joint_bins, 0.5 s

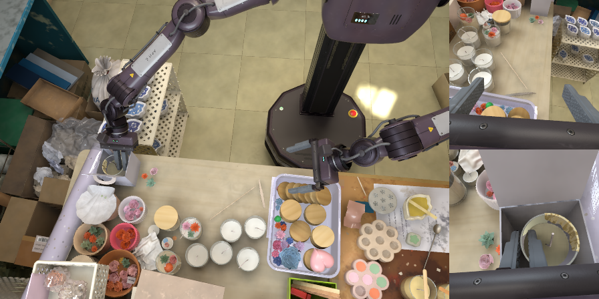R joints 52 71 -81 33 -25 35 -107, 513 -737 91, 65 1 -76, -1 -100 -2, 10. L joints 76 14 -82 80 -45 5 -113, 526 -192 243, 7 -76 -64, -100 -9 0, 110. Torso joints 729. Camera 850 -290 1143, -38 -10 -92, -12 99 -6

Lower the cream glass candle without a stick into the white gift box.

154 161 127 171 100 113 122 24 128 128 128 128 128 128 128 255 128
